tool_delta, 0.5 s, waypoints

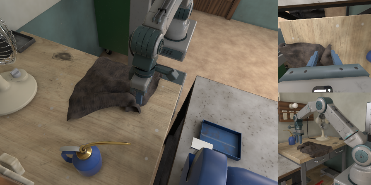R 50 506 373, 3 100 -2, -35 -1 -94, 44. Camera 590, 6 79 60, 100 -8 0

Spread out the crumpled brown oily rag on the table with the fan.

R500523498500502511500
